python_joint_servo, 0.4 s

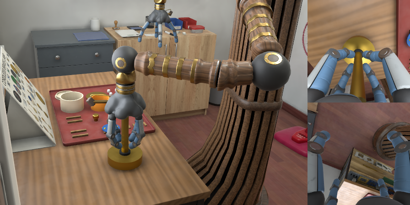R joints 105 105 -123 142 72 -58 -53, 297 -499 160, 0 0 -100, 0 100 0, 195, tips 0 -110 179, 109 0 179, 0 109 179, -109 0 179. L joints 92 63 -100 112 62 -92 157, 504 518 80, -1 0 -100, 71 -71 0, 38, tips 0 29 179, 28 0 179, 0 -29 178, -29 0 179. Torso joints 422. Base. Camera 520 1506 681, -10 -90 -42, -100 9 4
right.servo_j([1.838, 1.835, -2.154, 2.471, 1.265, -1.006, -0.928])
right.gripper.move(0.195)
right.move_thumb(0.000, -0.110, 0.179)
right.move_index(0.109, 0.000, 0.179)
right.move_middle(0.000, 0.109, 0.179)
right.move_ring(-0.109, 0.000, 0.179)
left.servo_j([1.607, 1.105, -1.744, 1.954, 1.080, -1.599, 2.737])
left.gripper.move(0.038)
left.move_thumb(0.000, 0.029, 0.179)
left.move_index(0.028, 0.000, 0.179)
left.move_middle(0.000, -0.029, 0.178)
left.move_ring(-0.029, 0.000, 0.179)
torso.move(0.422)
base.move(0.000, 0.000, 0.000)

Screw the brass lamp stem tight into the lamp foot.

right.servo_j([1.836, 1.835, -2.154, 2.471, 1.266, -1.007, -0.927])
left.servo_j([1.605, 1.098, -1.750, 1.947, 1.069, -1.595, 2.741])
left.gripper.move(0.017)
left.move_thumb(0.000, 0.019, 0.179)
left.move_index(0.018, 0.000, 0.178)
left.move_middle(0.001, -0.019, 0.179)
left.move_ring(-0.017, 0.000, 0.179)
